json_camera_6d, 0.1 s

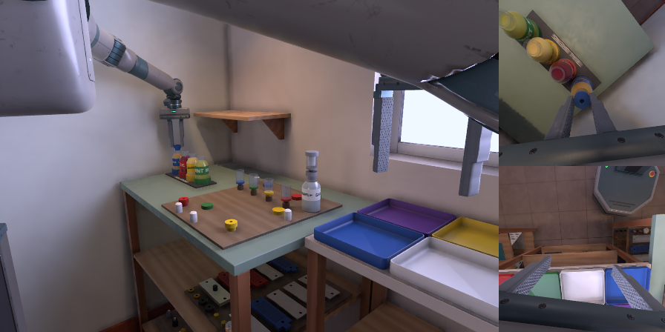R 245 11 456, 3 97 23, -43 -20 88, 128. L -334 -101 1464, 2 97 23, -100 3 -3, 33. Base. Camera 374, -3 -97 -23
{"right": {"position": [0.245, 0.011, 0.456], "rotation": [-0.903, 0.120, -0.412, -0.428, -0.195, 0.882], "gripper": 0.128}, "left": {"position": [-0.334, -0.101, 1.464], "rotation": [0.034, 0.230, -0.972, -0.999, 0.031, -0.028], "gripper": 0.033}, "base": [0.000, 0.000, 0.000]}

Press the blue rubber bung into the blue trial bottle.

{"right": {"position": [0.245, 0.011, 0.456], "rotation": [-0.903, 0.121, -0.412, -0.428, -0.197, 0.882], "gripper": 0.128}, "left": {"position": [-0.334, -0.097, 1.465], "rotation": [0.034, 0.231, -0.972, -0.999, 0.031, -0.028], "gripper": 0.027}, "base": [0.000, 0.000, 0.000]}
